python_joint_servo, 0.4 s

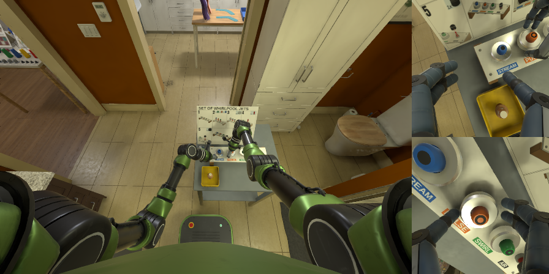R joints -2 32 38 19 -101 31, 575 -174 77, 6 -3 -100, 86 -51 6, 64, tips 0 -41 145, 12 40 146, -12 40 147. L joints -20 -1 94 41 -71 62, 524 -9 167, 55 -18 -82, -45 -89 -11, 69, tips 0 44 146, 12 -43 147, -12 -43 147. Torso joints 833. Base. Camera 104 0 1005, 54 1 -84, 1 -100 0
right.servo_j([-0.031, 0.560, 0.666, 0.337, -1.767, 0.541])
right.gripper.move(0.064)
right.move_thumb(0.000, -0.041, 0.145)
right.move_index(0.012, 0.040, 0.146)
right.move_middle(-0.012, 0.040, 0.147)
left.servo_j([-0.346, -0.024, 1.643, 0.721, -1.233, 1.077])
left.gripper.move(0.069)
left.move_thumb(0.000, 0.044, 0.146)
left.move_index(0.012, -0.043, 0.147)
left.move_middle(-0.012, -0.043, 0.147)
torso.move(0.833)
base.move(0.000, 0.000, 0.000)

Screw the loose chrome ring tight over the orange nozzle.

right.servo_j([-0.126, 0.610, 0.581, -0.153, -1.809, -0.235])
right.gripper.move(0.065)
right.move_thumb(0.000, -0.041, 0.146)
left.servo_j([-0.346, -0.025, 1.644, 0.721, -1.233, 1.077])
left.gripper.move(0.070)
